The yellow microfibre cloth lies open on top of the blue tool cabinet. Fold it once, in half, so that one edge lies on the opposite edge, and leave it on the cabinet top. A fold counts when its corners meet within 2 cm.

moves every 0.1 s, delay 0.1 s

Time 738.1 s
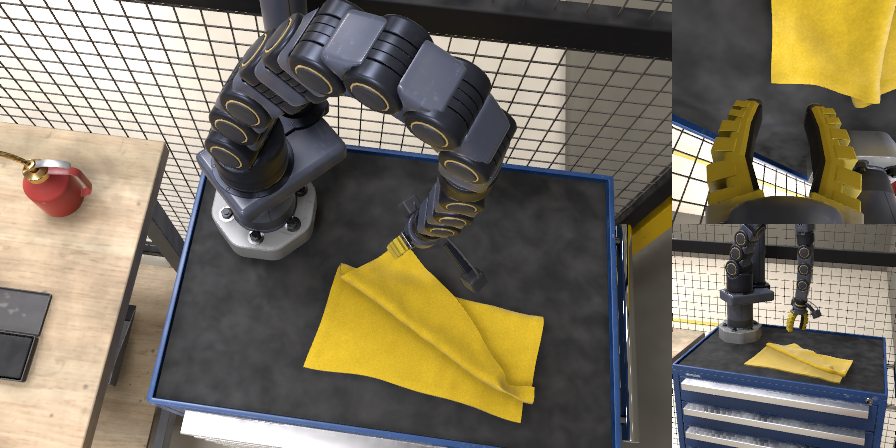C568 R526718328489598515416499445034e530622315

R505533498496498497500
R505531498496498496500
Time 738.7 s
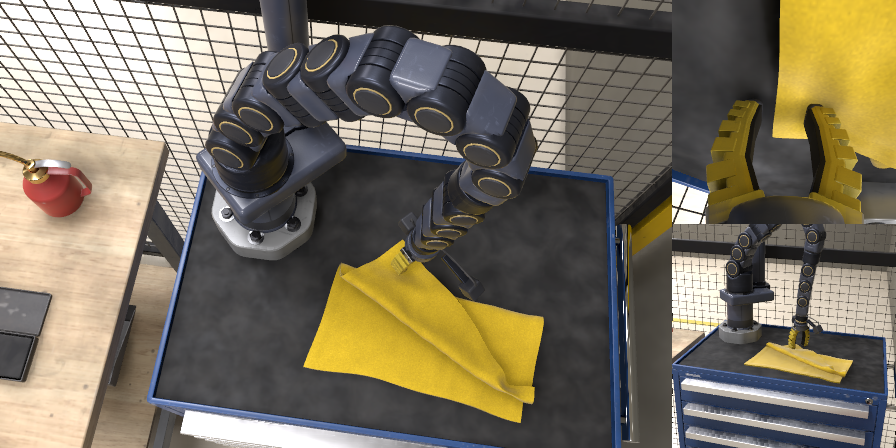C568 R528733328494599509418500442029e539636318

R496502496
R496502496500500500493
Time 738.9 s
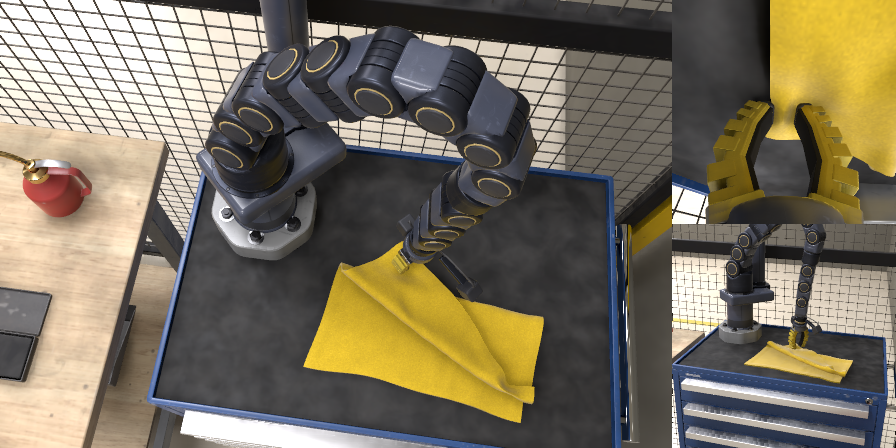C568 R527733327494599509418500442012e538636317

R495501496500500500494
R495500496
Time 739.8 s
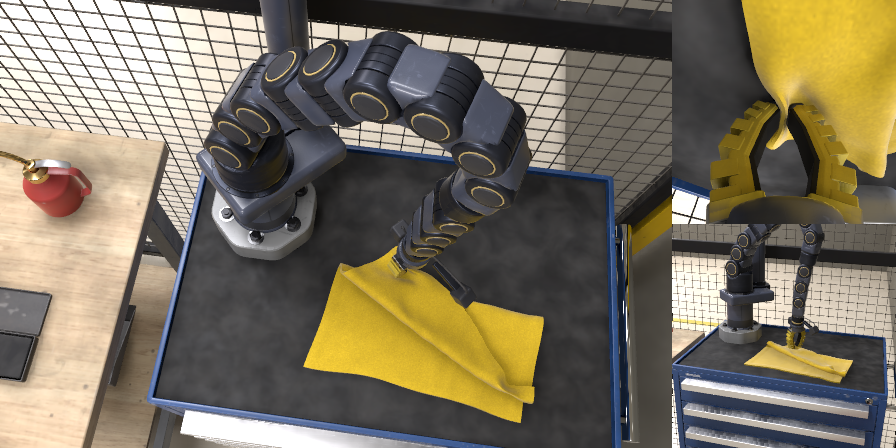C568 R525733325495599509418501442006e537636316

R492483493502487502500
R489475488503484503490
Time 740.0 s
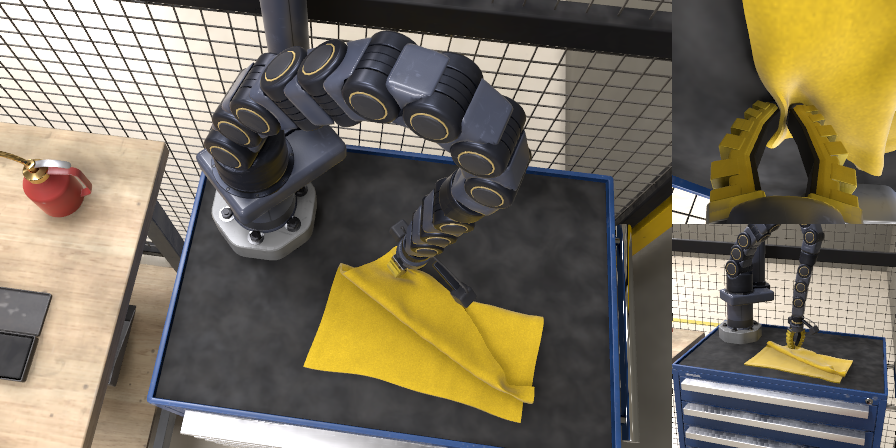C568 R524731324493599509422500437006e535632314

R487472485504485503500
R485471481504485502500
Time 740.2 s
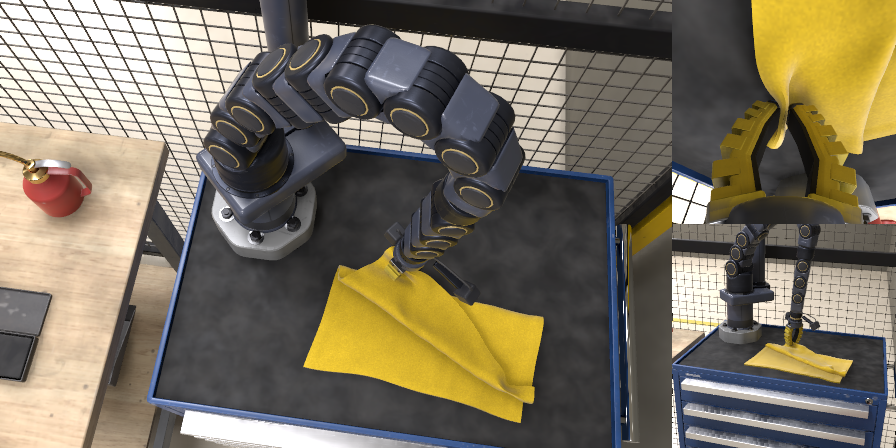C568 R522725321490599511430500428002e529626309

R484473479504485501500
R481478476505485499500
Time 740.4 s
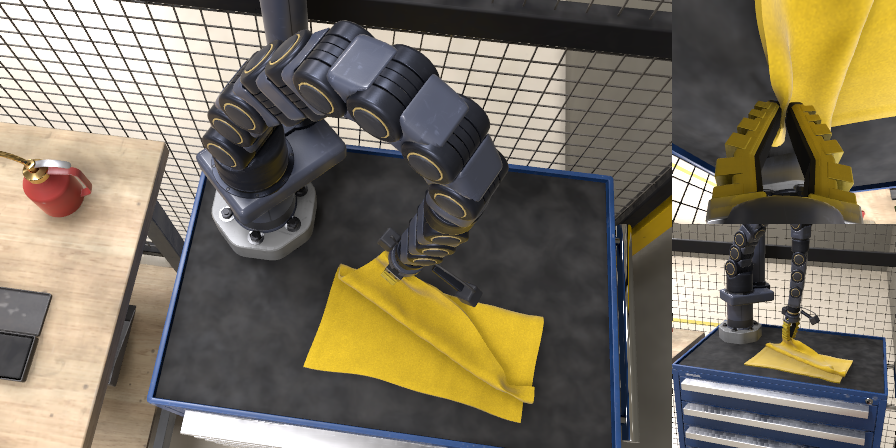C568 R519719317488599512439502421000e521620304

R479484474504485498500
R477491472503485497500
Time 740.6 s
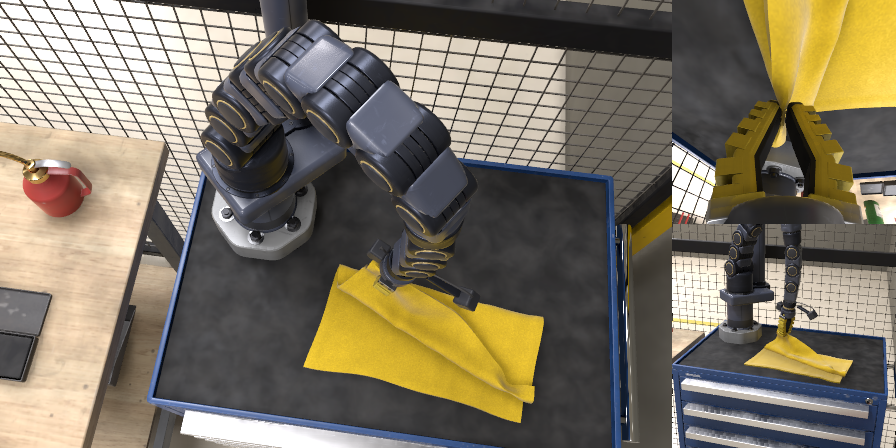C568 R514714311488598515448506415000e512617297

R478498472502485495500e461500474
R480503475500485495500e469504480
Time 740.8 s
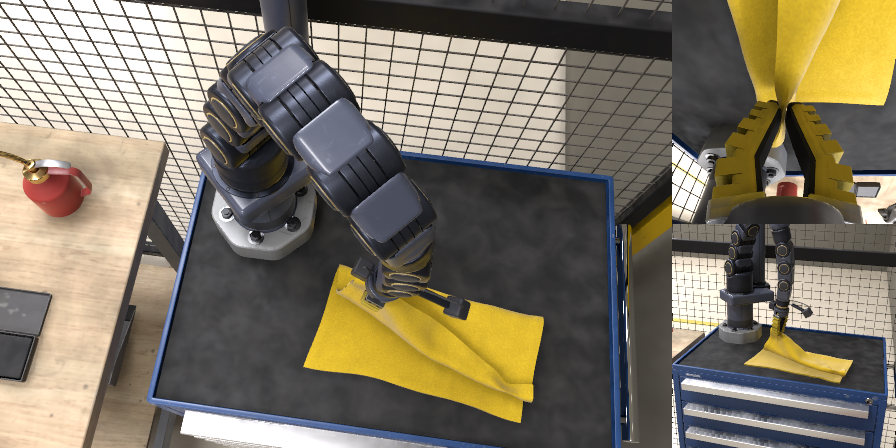C568 R509713305489598515458509410000e503617291

R484505479499486495500
R491504488499491497500
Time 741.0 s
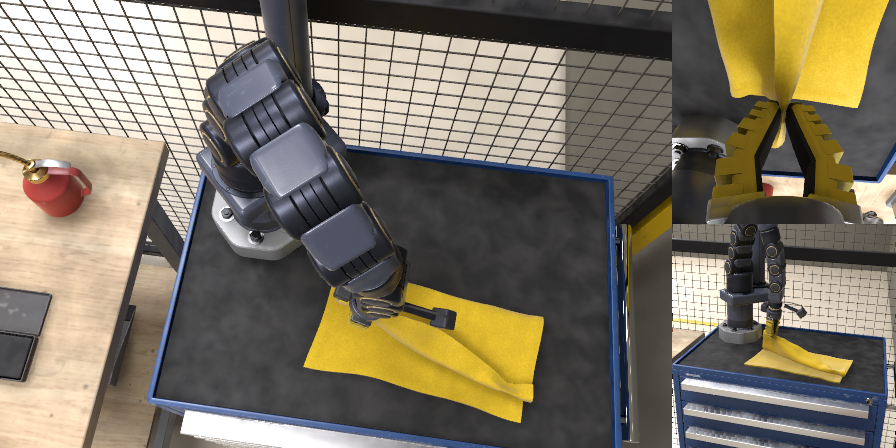C568 R505714300491599514469511405000e498618288

R497501496
hold
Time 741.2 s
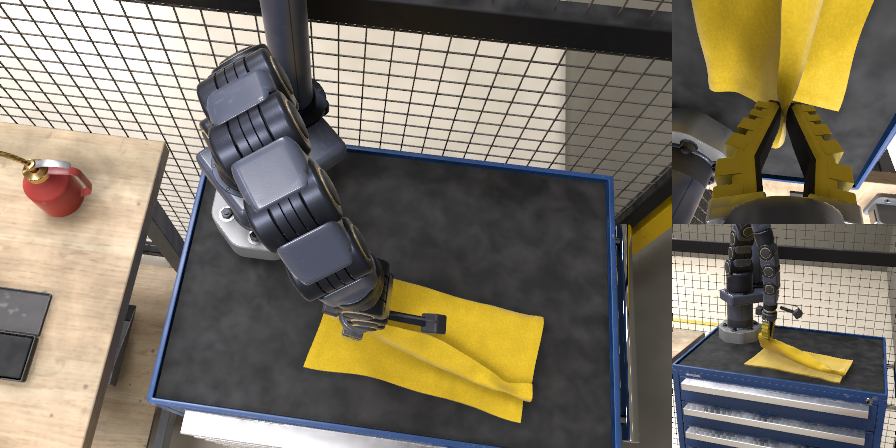C568 R504714298492599513474511404000e497618287

hold
hold
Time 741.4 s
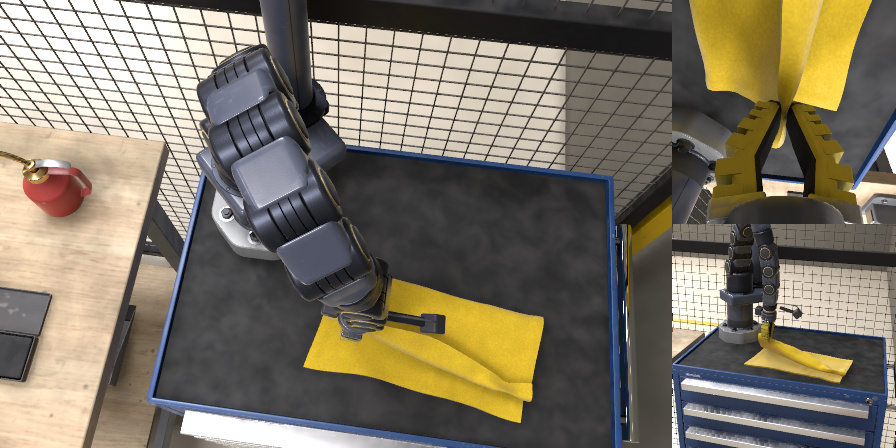C568 R504714298492599513474511404000e497618287

hold
R494507492498500499500
R488514485496500497500
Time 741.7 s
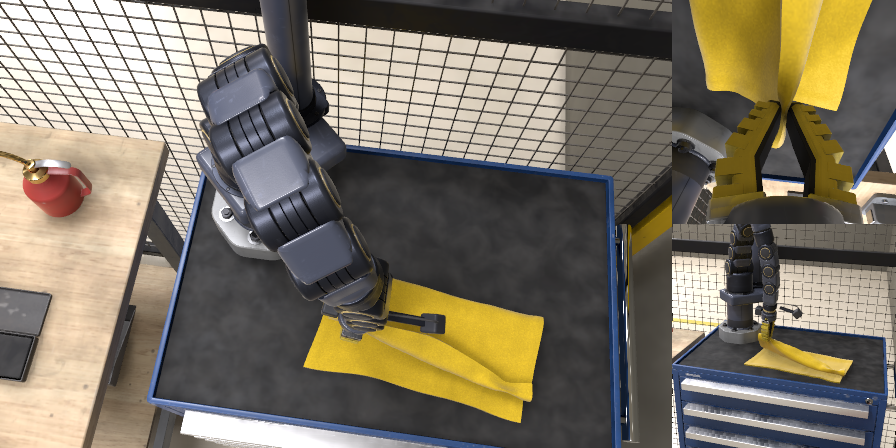C568 R504715297492599513474510404000e497619287

R487517484496500496500
R487519486496500497500
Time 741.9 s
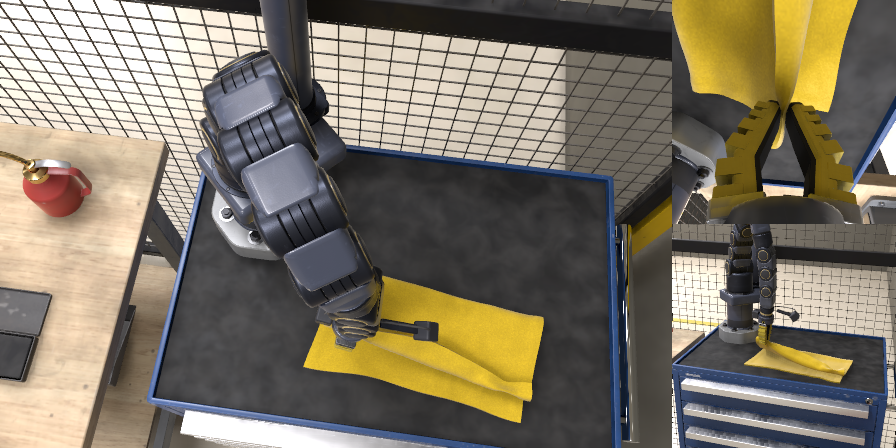C568 R500718293495599510474508404000e498622285

R488520488495500497500
R491519490495500497500
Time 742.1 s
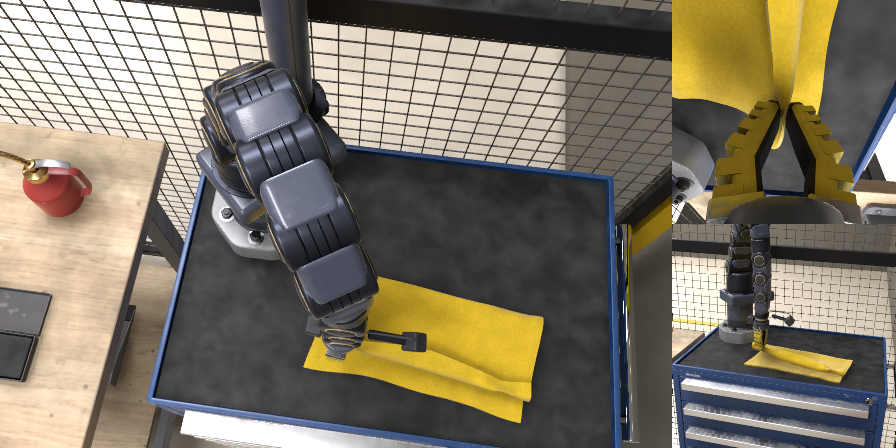C568 R498723290497600506475506403000e502626284

R494518494497500498500
R496515497498500499500
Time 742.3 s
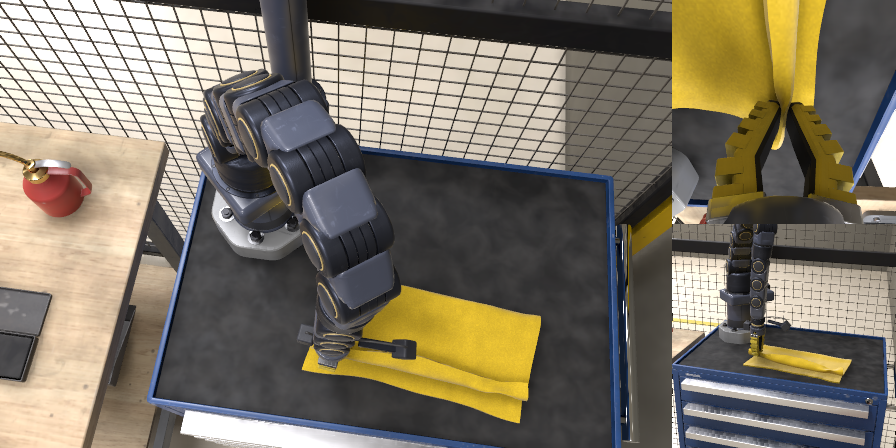C568 R496727289499600503475503403000e506631285

R498509498
hold
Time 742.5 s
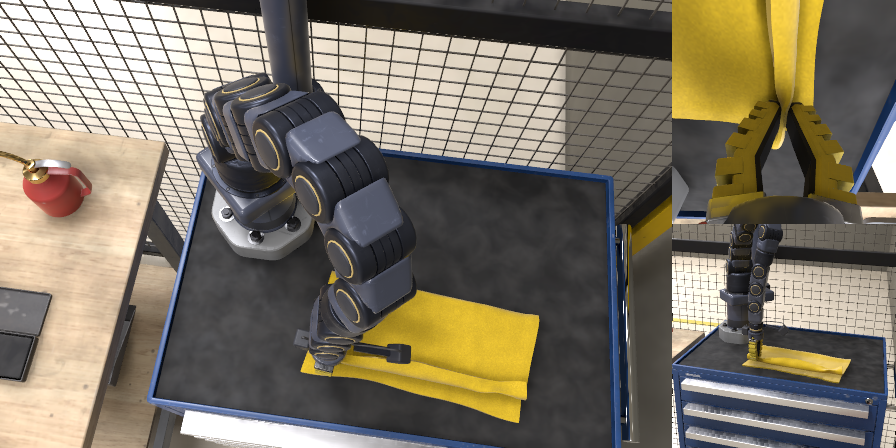C568 R496730288500600502475502403000e508633285

hold
hold
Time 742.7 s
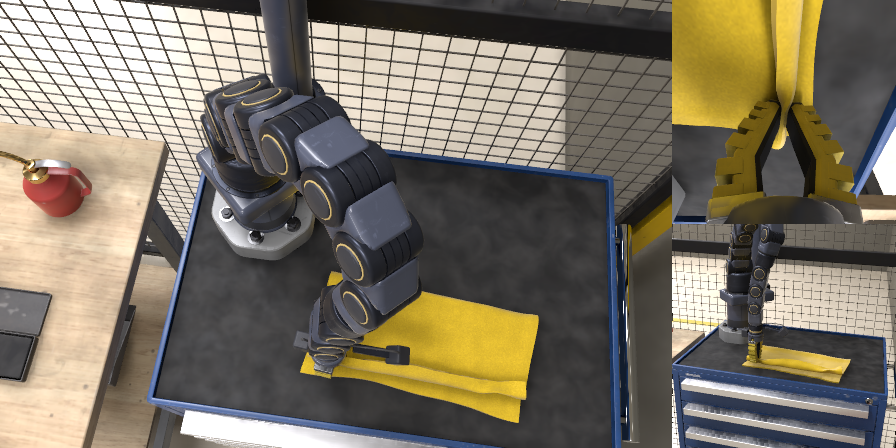C568 R496730288500600502475502403000e508634285

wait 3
R500500500500500500514
R499500498500500500512
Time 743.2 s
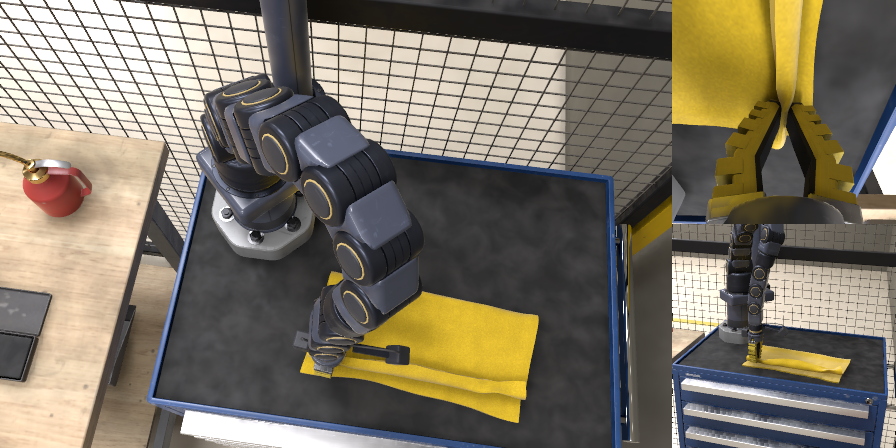C568 R496730288500600502475502403002e508634285

R498499495500500500524
R498498493
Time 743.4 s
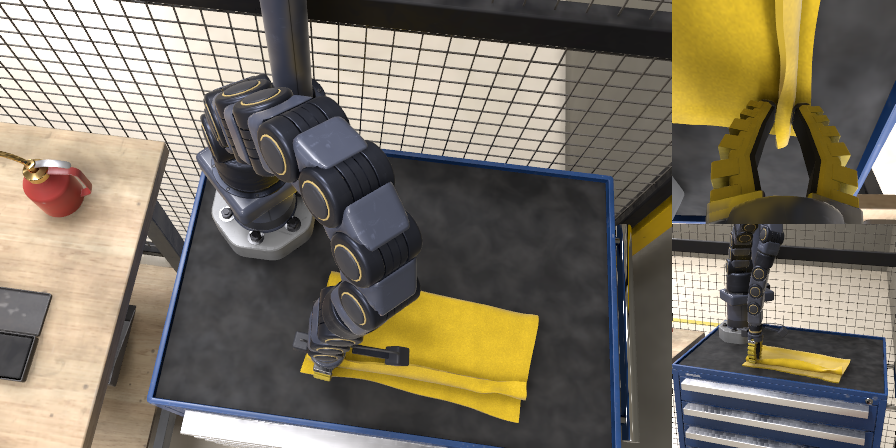C568 R495730287500600502475502403023e507633284

R500496493500500500510
R501489495
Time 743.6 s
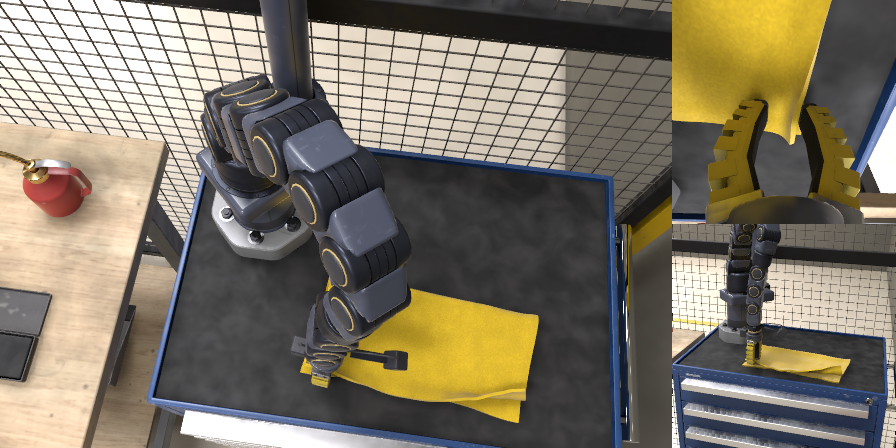C568 R495729285500600502475502403034e505632283

R499480496499500500526
R493471496500500500500
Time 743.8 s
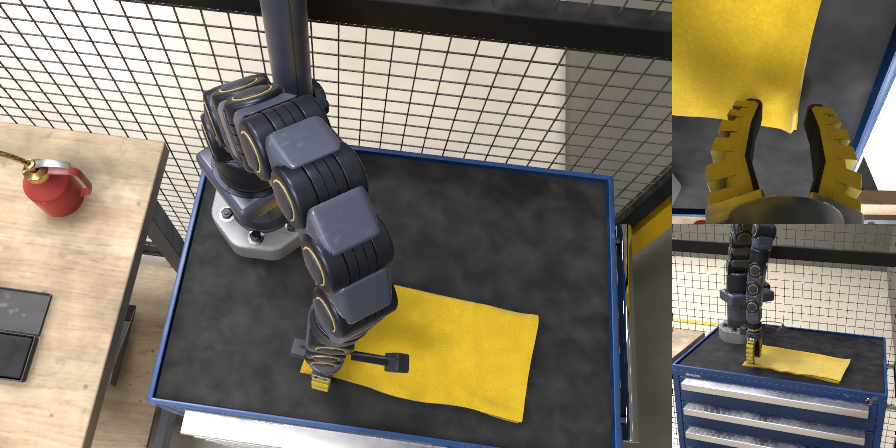C568 R495725285500600502475502403051e500627282

R487465495
R483464495502500500500
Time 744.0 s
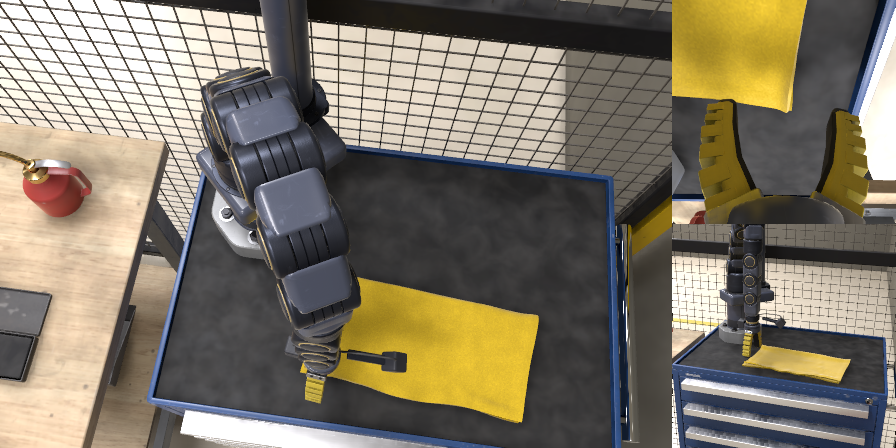C568 R492717283500600502475502403061e488619282

R482465495503500501500e438475510
R485469496e452482513
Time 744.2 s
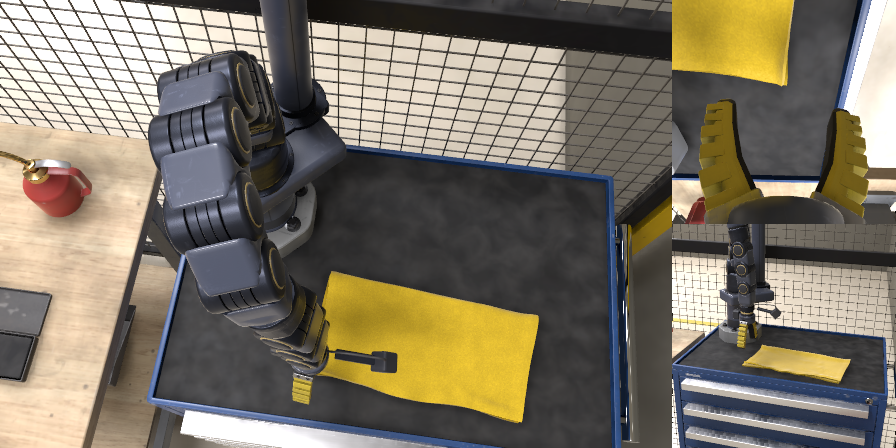C568 R488710282500600504474504403061e474614284

R488475498502500501500e464488513
R493486498e480494508
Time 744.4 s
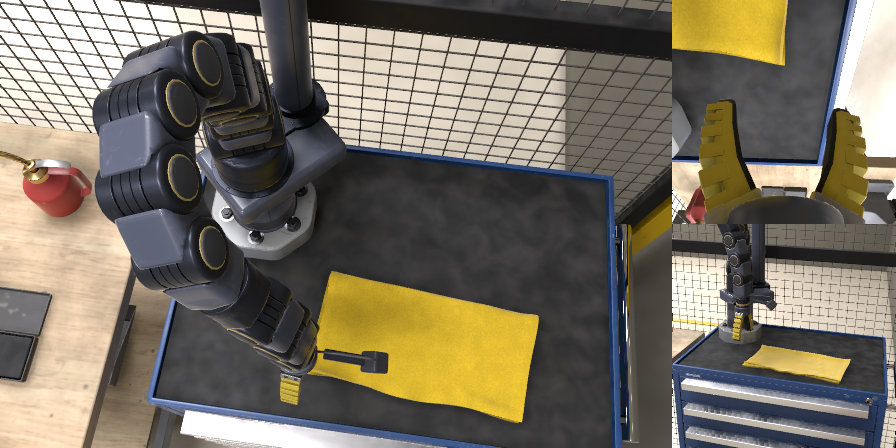C568 R486704282499600505475505403061e466611287

R498496499501500500500e494499501
hold
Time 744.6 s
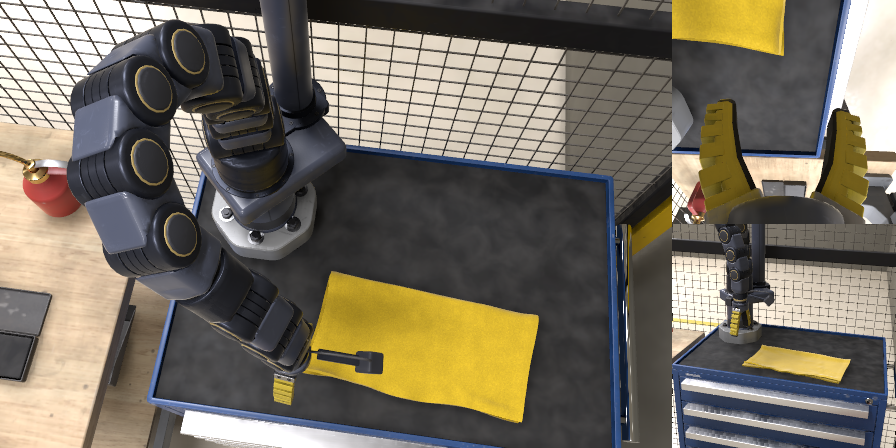C568 R485703281499600506475505403061e464610288

R500500500
hold
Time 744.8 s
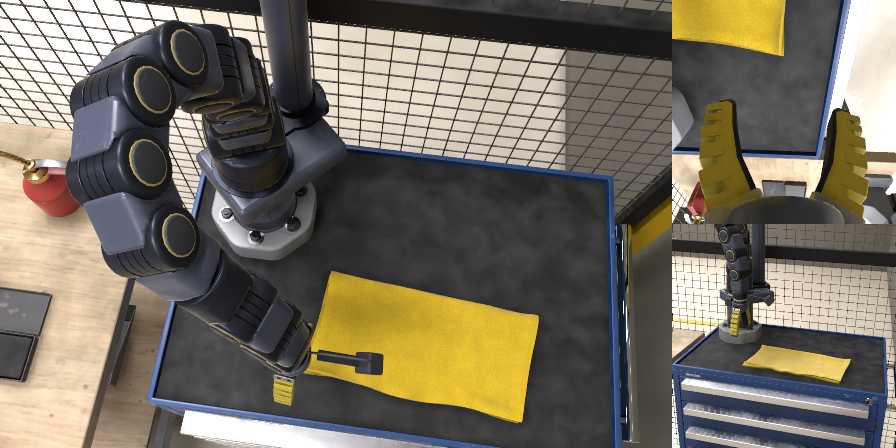C568 R485703281500600506475505403061e464610288

hold
hold
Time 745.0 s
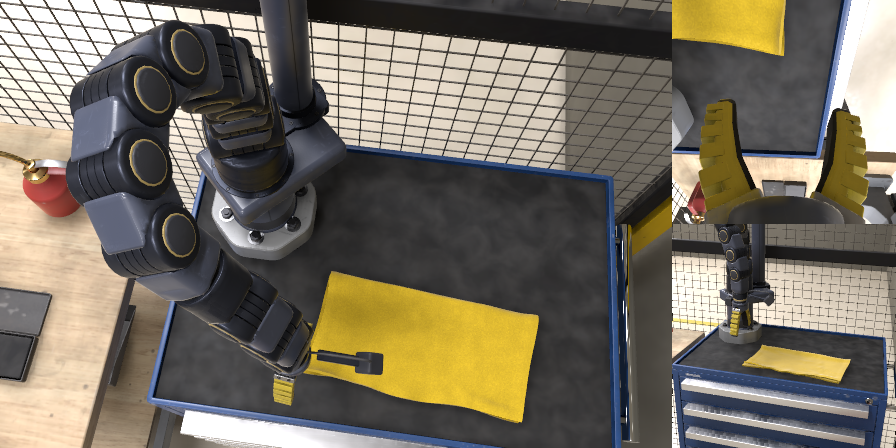C568 R485703281499600506475505403061e464610288

hold
hold
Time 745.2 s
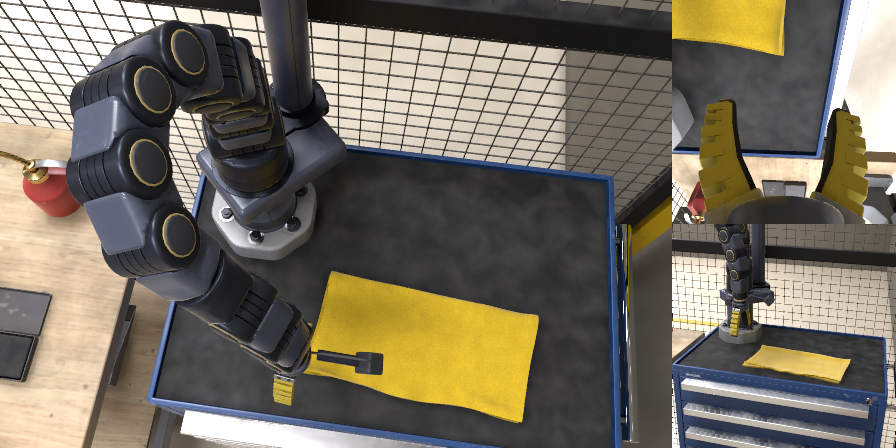C568 R485703281499600506475505403061e464610288

hold
hold
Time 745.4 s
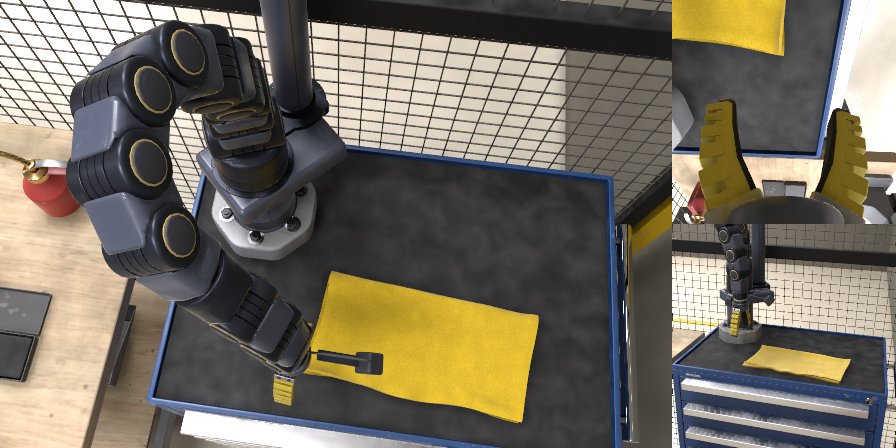C568 R485703281499600506475505403061e464610288

done
